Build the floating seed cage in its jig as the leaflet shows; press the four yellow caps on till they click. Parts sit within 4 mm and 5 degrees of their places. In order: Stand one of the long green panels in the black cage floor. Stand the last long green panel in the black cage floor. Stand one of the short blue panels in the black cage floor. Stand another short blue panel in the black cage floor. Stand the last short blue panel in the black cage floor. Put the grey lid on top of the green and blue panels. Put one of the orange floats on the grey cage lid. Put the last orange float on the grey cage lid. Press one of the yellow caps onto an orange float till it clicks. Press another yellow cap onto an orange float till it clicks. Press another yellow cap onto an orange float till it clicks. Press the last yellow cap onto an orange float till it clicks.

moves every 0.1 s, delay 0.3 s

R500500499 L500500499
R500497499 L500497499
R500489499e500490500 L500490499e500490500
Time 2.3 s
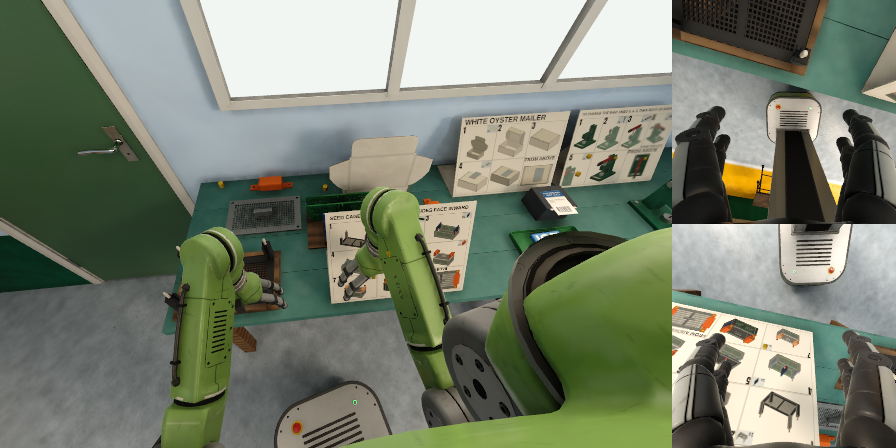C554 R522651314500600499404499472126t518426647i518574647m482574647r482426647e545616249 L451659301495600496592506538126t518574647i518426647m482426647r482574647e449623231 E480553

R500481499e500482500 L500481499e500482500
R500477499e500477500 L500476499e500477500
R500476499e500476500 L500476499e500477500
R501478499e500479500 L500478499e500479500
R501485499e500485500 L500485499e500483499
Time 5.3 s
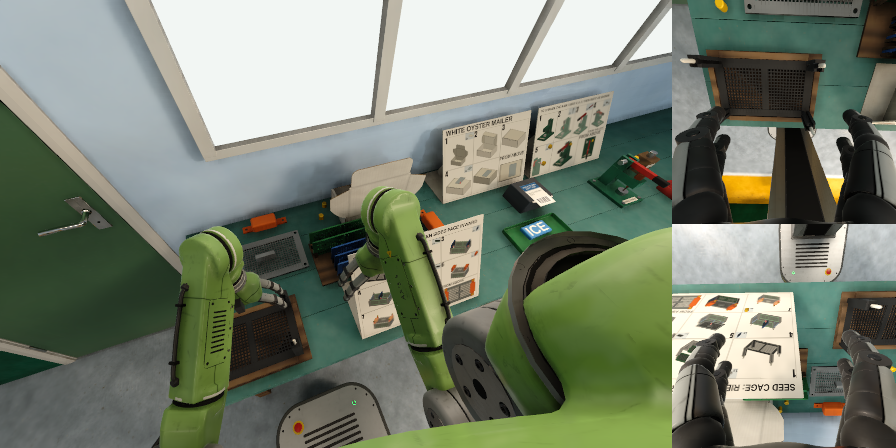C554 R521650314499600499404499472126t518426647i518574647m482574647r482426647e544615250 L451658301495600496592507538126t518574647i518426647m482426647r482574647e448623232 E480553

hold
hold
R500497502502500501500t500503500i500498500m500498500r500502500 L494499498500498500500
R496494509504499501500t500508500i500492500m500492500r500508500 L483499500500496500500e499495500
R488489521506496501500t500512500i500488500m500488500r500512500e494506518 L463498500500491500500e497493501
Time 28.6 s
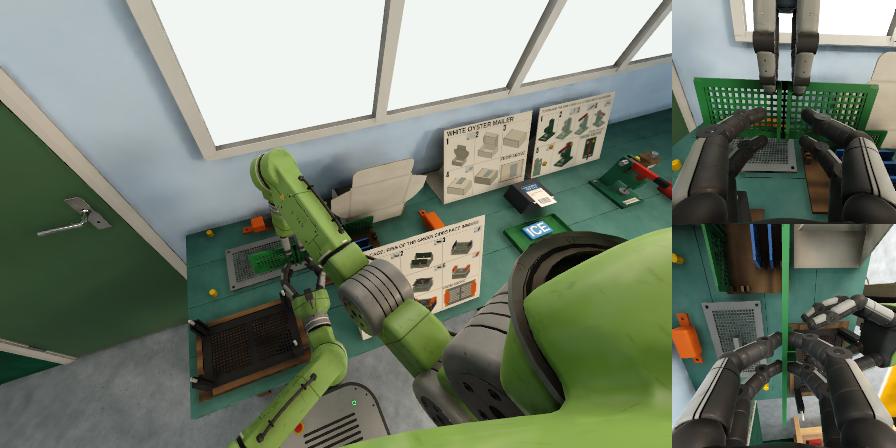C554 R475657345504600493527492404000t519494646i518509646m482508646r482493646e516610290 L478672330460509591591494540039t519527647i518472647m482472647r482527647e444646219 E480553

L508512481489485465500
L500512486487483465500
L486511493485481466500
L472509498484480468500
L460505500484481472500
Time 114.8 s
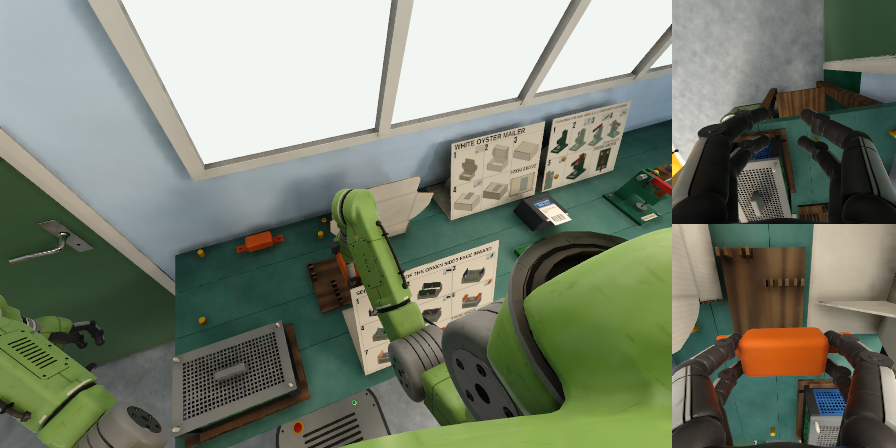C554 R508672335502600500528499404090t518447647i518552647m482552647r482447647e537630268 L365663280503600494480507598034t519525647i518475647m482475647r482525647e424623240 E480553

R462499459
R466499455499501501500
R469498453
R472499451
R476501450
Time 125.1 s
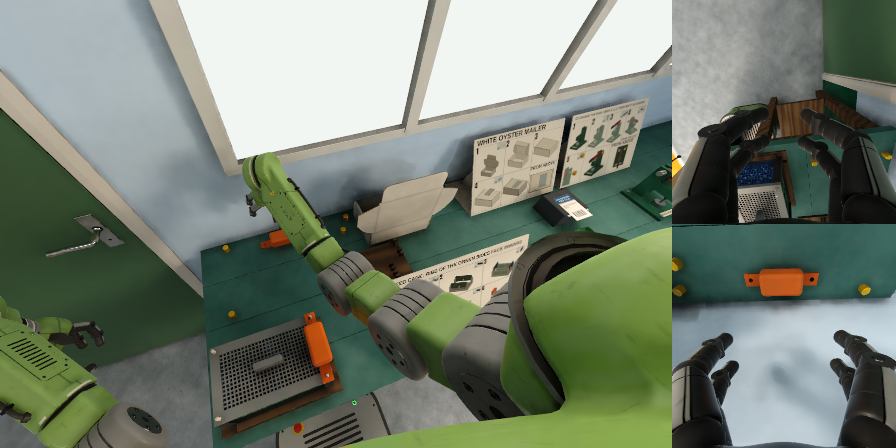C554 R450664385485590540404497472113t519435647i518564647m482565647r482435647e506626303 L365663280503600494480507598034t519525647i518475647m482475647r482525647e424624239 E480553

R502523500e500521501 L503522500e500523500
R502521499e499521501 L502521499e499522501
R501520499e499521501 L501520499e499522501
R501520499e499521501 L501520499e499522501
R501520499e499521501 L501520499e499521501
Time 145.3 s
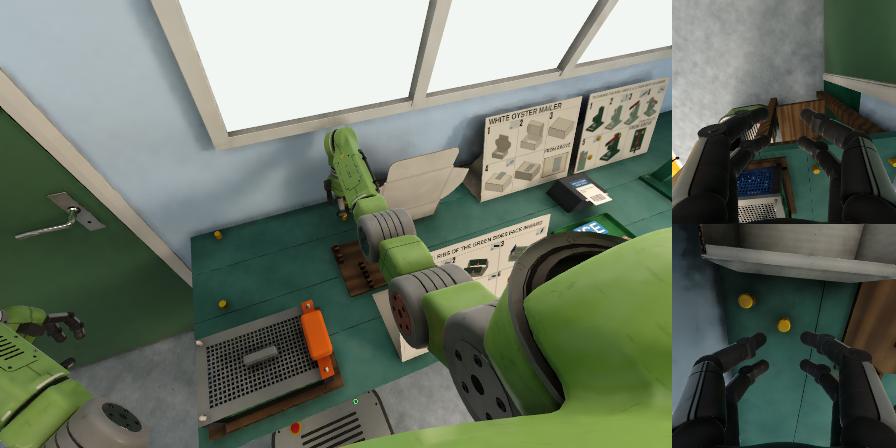C554 R507676396501600499537499407037t519473646i518526647m482527646r482473647e525612321 L365648280503600494480507598034t519525647i518475647m482475647r482525647e424612240 E480553

R500521498
R501524499
R501523500
R501516500
R501509499
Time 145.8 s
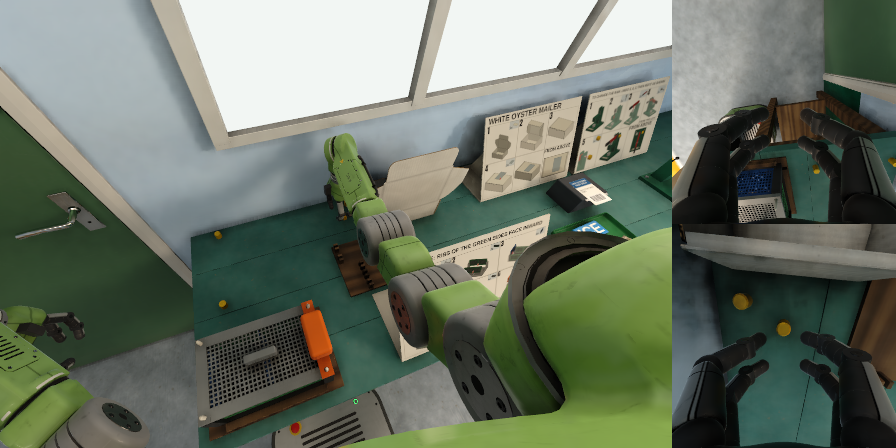C554 R507684396501600500537499407037t519473646i518526647m482527646r482473647e524614322 L365648280503600494480507598034t519525647i518475647m482475647r482525647e424612240 E480553

R501504499
hold
hold
hold
Rt500505501i500494500m500495501r500506500
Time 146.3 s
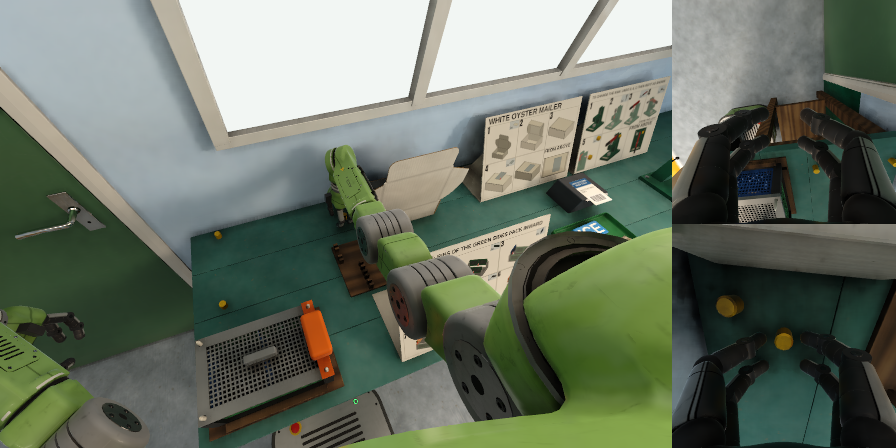C554 R507691396501600500537500407037t519473646i518526647m482527646r482473647e524614323 L365648280503600494480507598034t519525647i518475647m482475647r482525647e424612240 E480553

Rt500511501i500488500m500490501r500512500
Rt500512500i500487500m500489500r500513500
Rt500503499i500497499m500497499r500503499
Rt500509497i500488496m500488496r500512496
Rt500516493i500478490m500478491r500521490
Rt500524489i500468483m500468484r500531484
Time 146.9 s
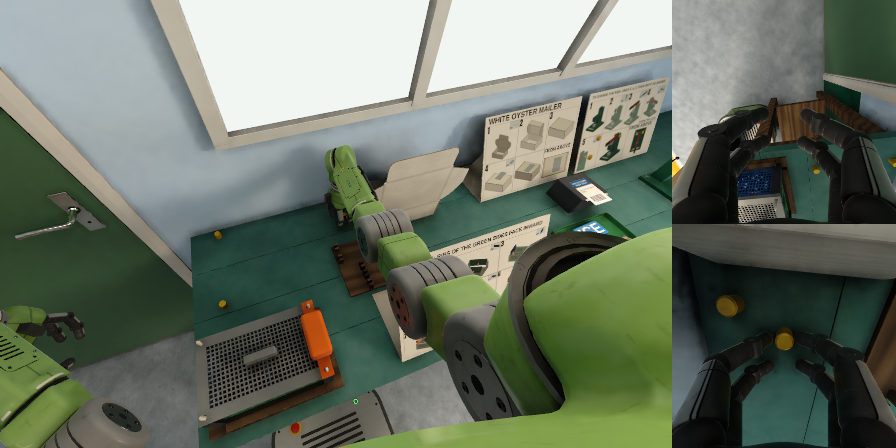C554 R507691396501600500537500407017t519483647i518517647m482517647r482484647e524614322 L365648280503600494480507598034t519525647i518475647m482475647r482525647e424612240 E480553

Rt500524488i500467481m500474485r500526485
R501495498t500523489i500468483m500479488r500521488
R501489498t500521490i500470485m500481490r500519490
R499477497500501500500t500520491i500471486m500482491r500517491
R495463492500503499500t500519491i500472486m500484491r500516491
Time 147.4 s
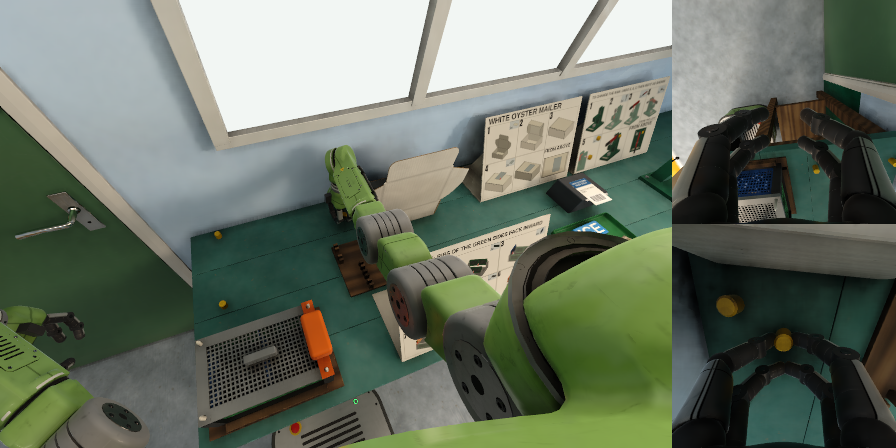C554 R507691396501600500537500407012t519486646i518514646m482506642r482496642e524614322 L365648280503600494480507598034t519525647i518475647m482475647r482525647e424612240 E480553

R484452484500508499500t500518492i500473487m500484492r500515492
R471447471499514500500t500517493i500475488m500486493r500514493
R461445462499519500500t500516493i500476489m500487493r500513493
R456446457499522500500m500487494r500512494
R455454455499523500500t500515493i500477490m500488494r500511494
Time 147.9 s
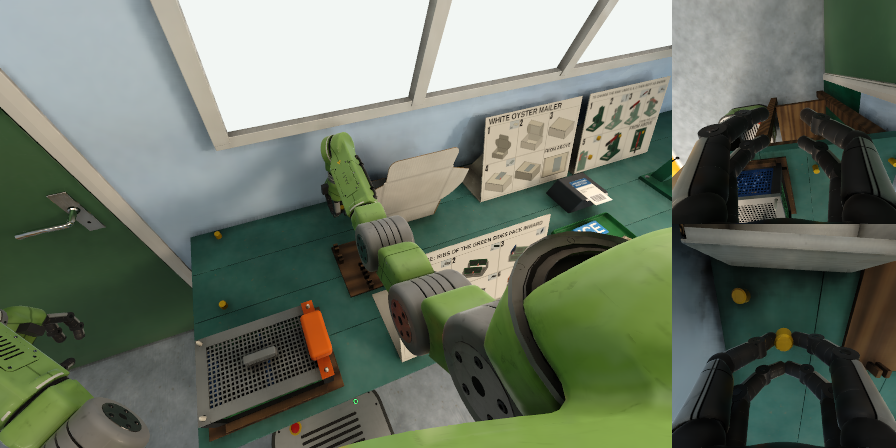C554 R500670389501600501526501403013t519486646i518515646m482506643r482495642e522615316 L365648280503600494480507598034t519525647i518475647m482475647r482525647e423612240 E480553

R456465455498523500500t500515494i500478491m500489495r500511495
R457478454498522500500t500514494i500479491m500490495r500510495
R457491453498522500500
R458499452498523500500i500480491m500491495r500509495
R460500453499523500500t500513495m500491496r500509496
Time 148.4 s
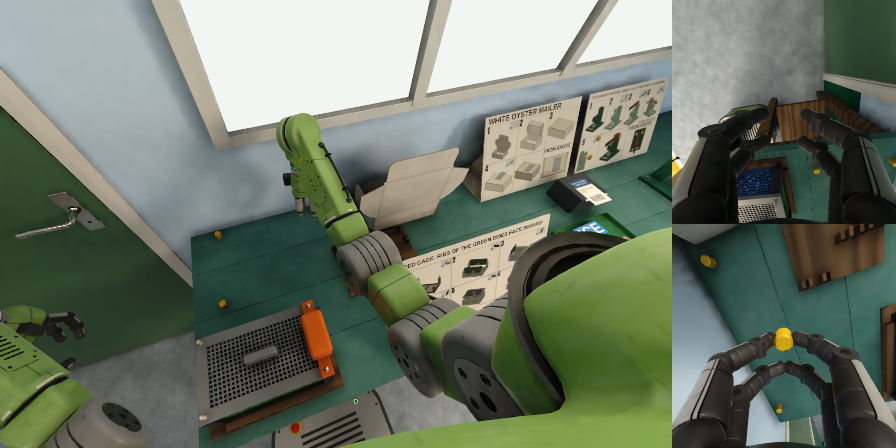C554 R479649367501600501489501401013t519486646i518515646m482506643r482495643e513612304 L365648280503600494480507598034t519525647i518475647m482475647r482525647e424612240 E480553

R461500451499522500500i500481492r500508496
R461500448499522500500
R463501446499523500500m500492496
R466500446499523501500
R468500446499522501500t500512495i500482493r500507497
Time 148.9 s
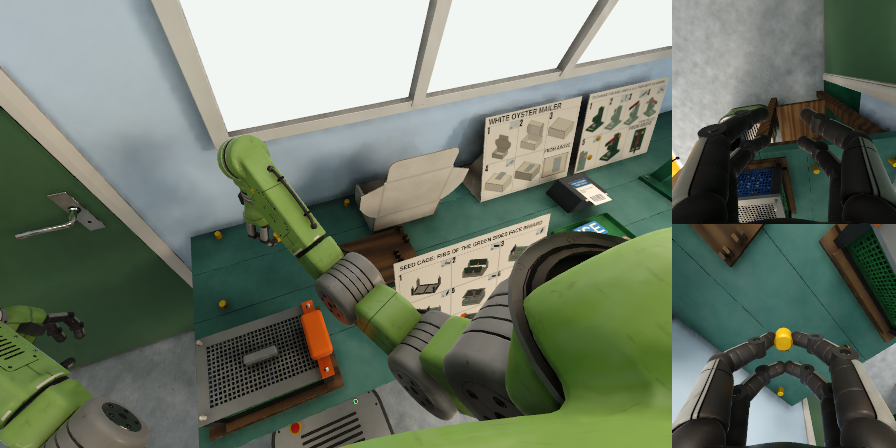C554 R453649338501600500446501416013t519485647i518515646m482506643r482495643e504614292 L365648280503600494480507598034t519525647i518475647m482475647r482525647e424612240 E480553

R468499446499522501500i500483493m500493497
R470500445499522501500
R471500443500522501500
R473502446500521500500
R477507452499519500500
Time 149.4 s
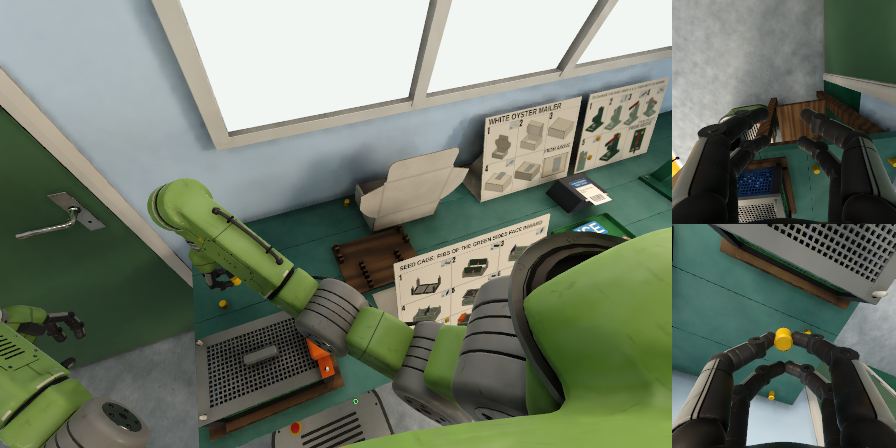C554 R433649308501600499416500445013t519485647i518515646m482507643r482495643e497614280 L365648280503600494480507598034t519525647i518475647m482475647r482525647e424612240 E480553

R484511465499515501500
R492513482499508501500
R499511494499503501500
R502505499
hold
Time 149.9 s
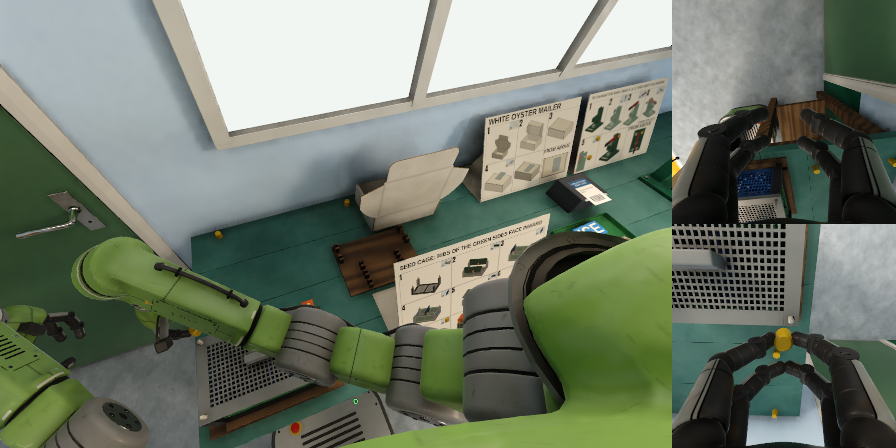C554 R421653287501600499404500472013t519485647i518515646m482507643r482495643e491618272 L365648280503600494480507598034t519525647i518475647m482475647r482525647e424612241 E480553

Rt500511495i500484493m500494497r500506497
R501499499
hold
Rt500512495i500482493m500493497r500507497
Rt500513495i500481492m500491496r500508496
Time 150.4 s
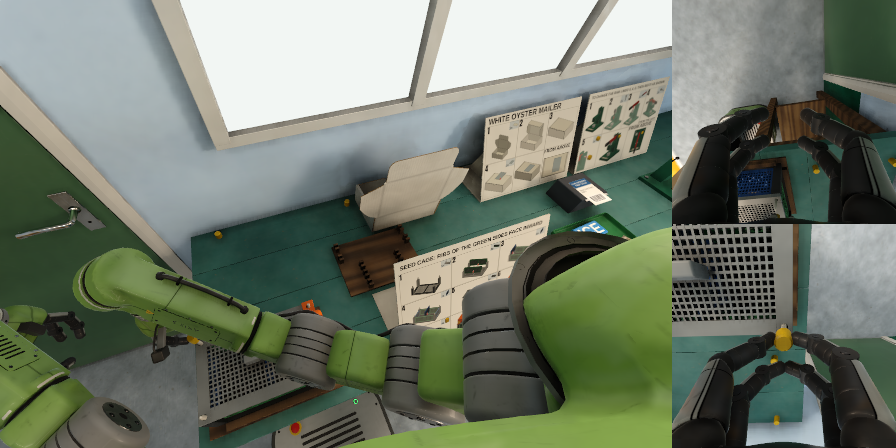C554 R421655286500600498404499473013t519485647i518515646m482507643r482495643e491620271 L365648280503600494480507598034t519525647i518475647m482475647r482525647e424612240 E480553

hold
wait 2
E502500
E516502
E542505
E575509
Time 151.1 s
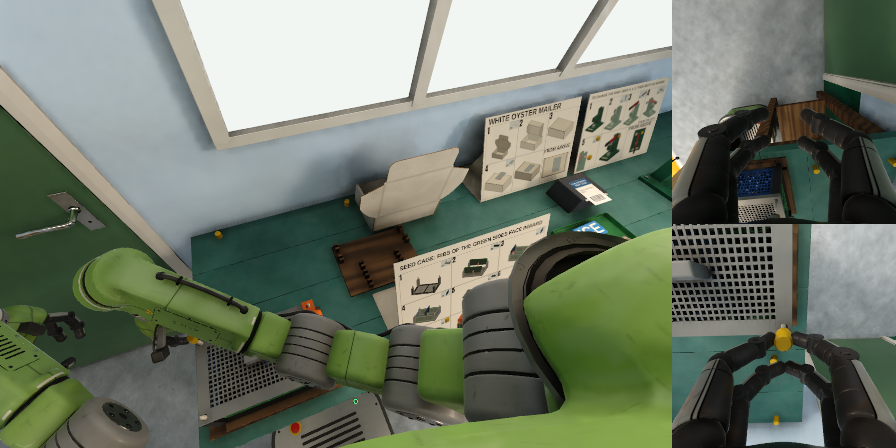C554 R421655287500600498404499473013t519485647i518515646m482506643r482495643e491620272 L365648281503600494481507598034t519525647i518475647m482475647r482525647e424612241 E480553

E606513
E631516
E647518
E650519
E641518
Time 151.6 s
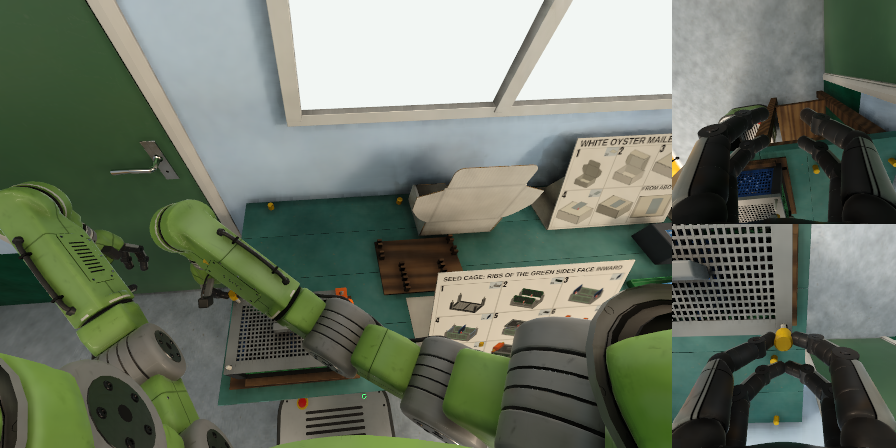C557 R450654314499600498401499513013t519485647i518515646m482506643r482495643e508619272 L396647330501600493520507598034t519525647i518475647m482475647r482525647e434611270 E503556

E621515
E592511
E556507
hold
hold
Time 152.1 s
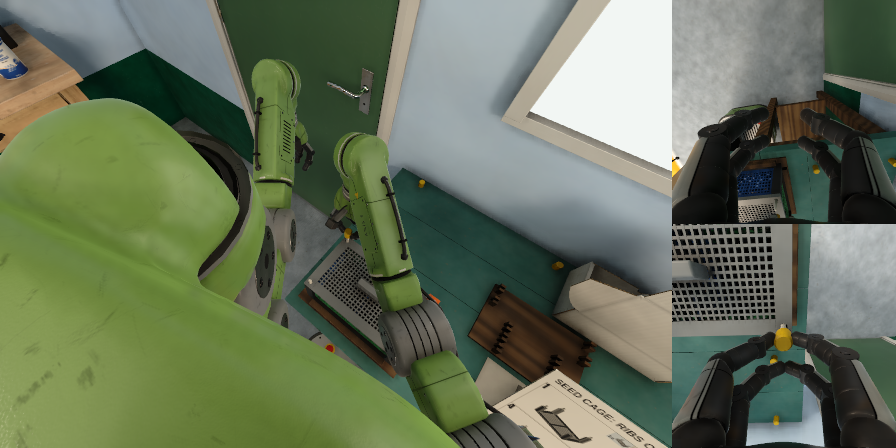C562 R520652326498600499437499577013t519485647i518515646m482506643r482495643e535617256 L492645375496600495582507557034t519525647i518475647m482475647r482525647e479609305 E546562

hold
hold
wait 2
L497498503502500501500
Ri500482492m500492496 L494498509506500503500
L487496521512500507500
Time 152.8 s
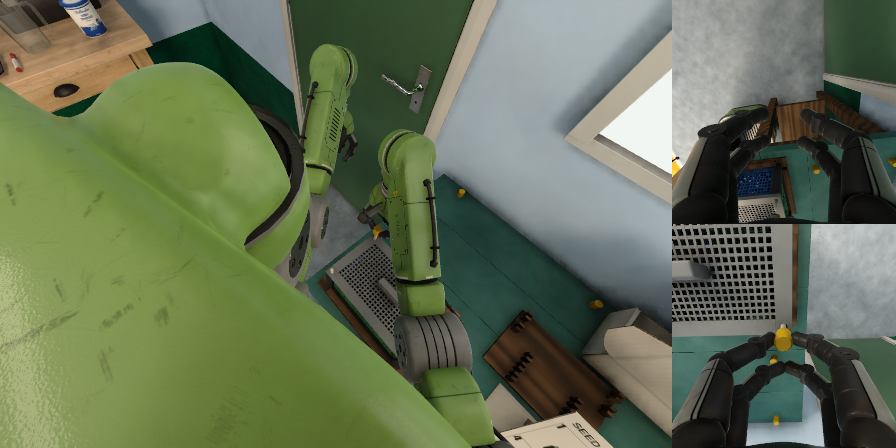C563 R526652325498600499442499581013t519485647i518515646m482506643r482495643e536617254 L501645375495600495585507552034t519525647i518475647m482475647r482525647e484609306 E550562

L482493532518500510500
Ri500483493r500507497 L479488538522500512500
L477483539523500513500
L477478540524500513500
L478475540524500513500
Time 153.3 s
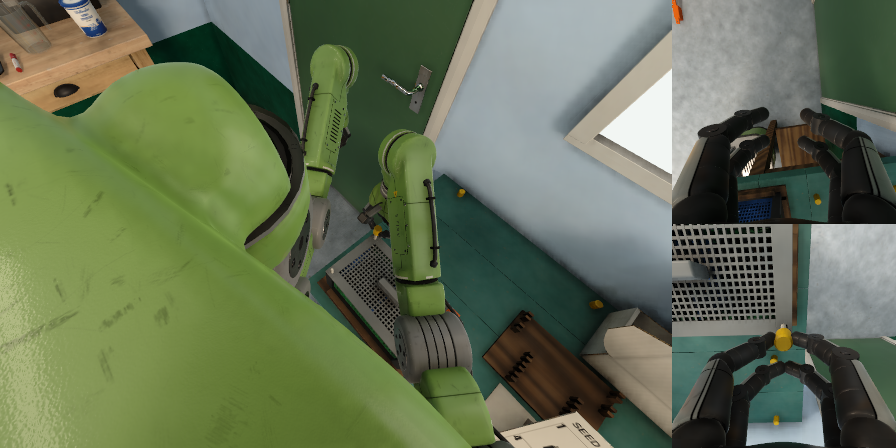C563 R526652325498600499442499581013t519486647i518515646m482506643r482495643e536617254 L492643391480595523584505554034t519525647i518475647m482475647r482525647e484615308 E550562

L478472538523500512500
L479470535522500512500
L484475525516500509500
Rt500512495m500493497 L491483513510500505500
L495491505
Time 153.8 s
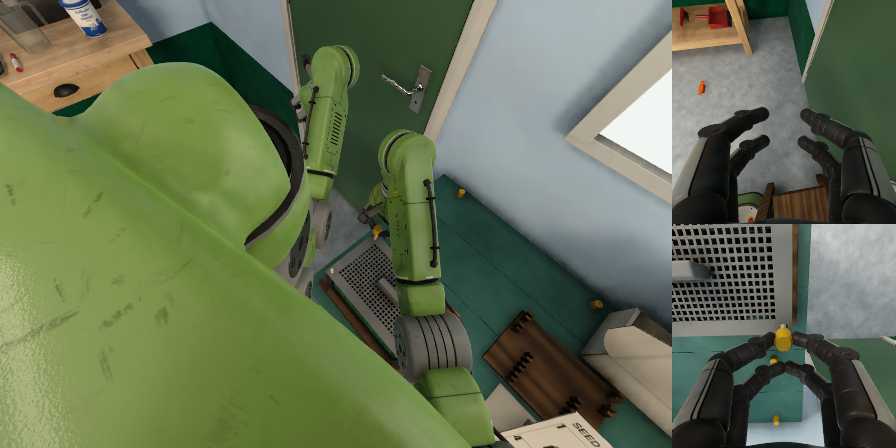C563 R526652325498600499442499581013t519486647i518515646m482506643r482495643e536617254 L480631413461573556583502555034t519525647i518475647m482475647r482525647e485620311 E550562

L498497500502500501500
hold
hold
hold
hold
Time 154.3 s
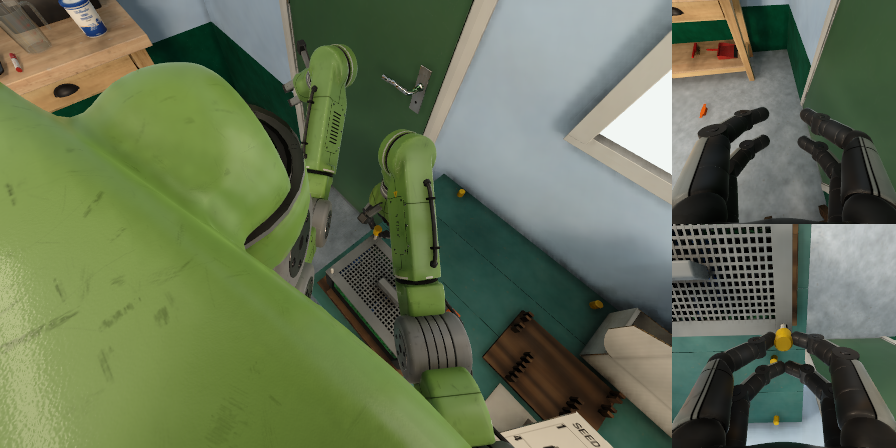C563 R526652325498600499442499581013t519485647i518515646m482507643r482495643e536617254 L479628416459569560583501555034t519525647i518475647m482475647r482525647e485620312 E550562

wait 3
R506494499 L503500496500498497500t500505500i500494500m500495500r500505500
R515489499 L506503492500493492500t500511500i500489500m500489500r500511500
R533493497 L514508484500485483500t500516500i500484500m500484500r500516500
R550503496 L521512476499477475500t500516500i500484500m500483500r500517500
R559519495 L525515471497471471500
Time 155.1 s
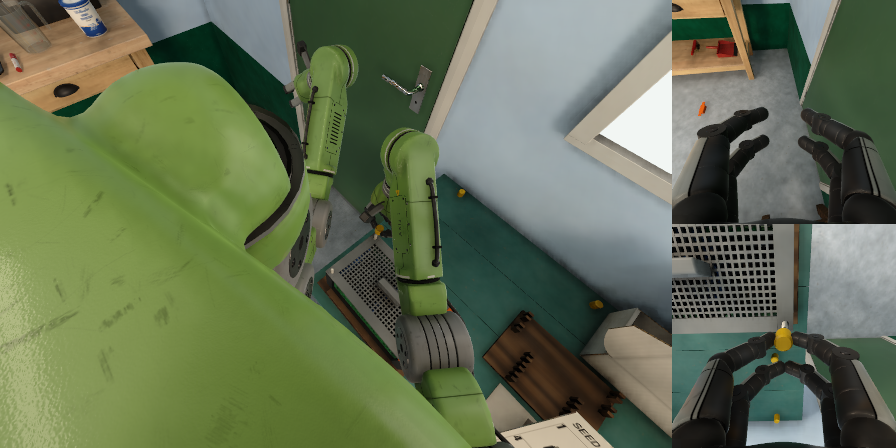C563 R531649325498600500441499581013t519485647i518515646m482507643r482495643e538615254 L481629414461572557579494561047t519532647i518469647m482469647r482531647e485620311 E550562

R561533495500500499500 L526517469496467471500
R561541496 L525518469495465472500
R559544497 L525519469494464473500
R547544497 L525518470492463476500
R532541498 L525518470491462478500
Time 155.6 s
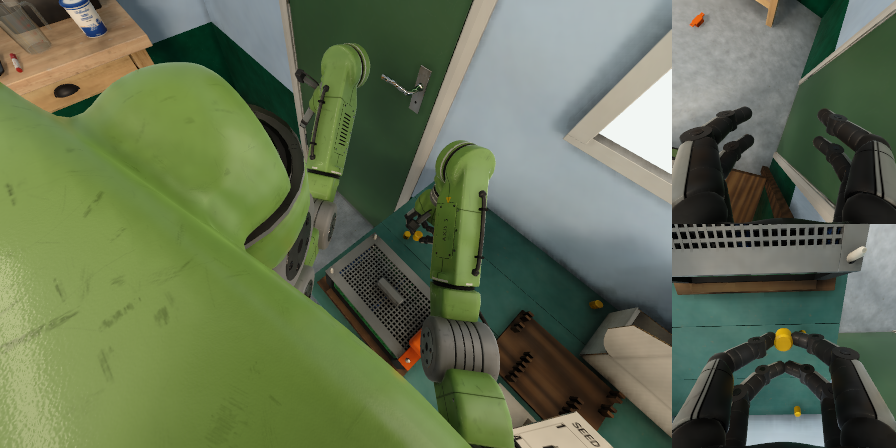C563 R562665324498600499441500581013t519485647i518515646m482507643r482495643e550622252 L495637400477591535522470593074t519545647i518455647m482455647r482545647e487620311 E550562

R516531499 L526517470490460480500
R505520500e501504499 L526518469489460482500e502491498
R500514499e500503499 L525517471488461485500e501487496
R499512499e500503499 L523517473488464488500e501488497
R499512499 L517512480490474492500e501492499
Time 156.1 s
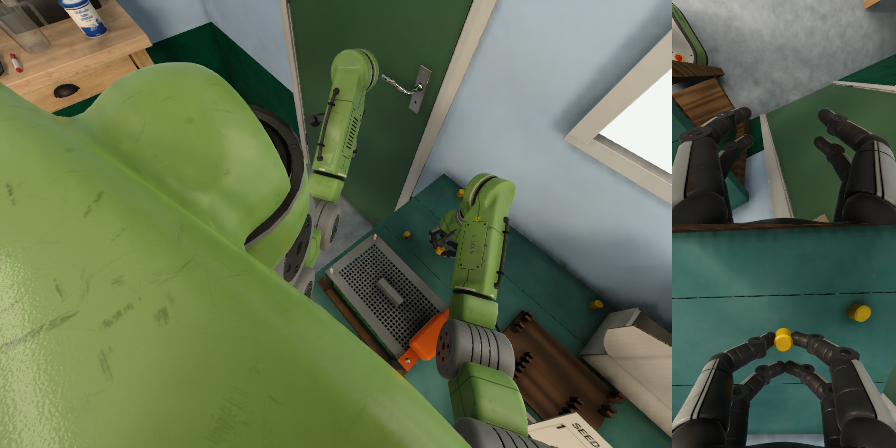C563 R574682323499600499442500581013t519485647i518515646m482507643r482495643e555627251 L508646388495599512453488587074t519545647i518455647m482455647r482545647e488619310 E550562

R499511499 L510506488494486496500e500495500
R499509499 L504502495497494498500e500497501
R499506499
R499502499
hold
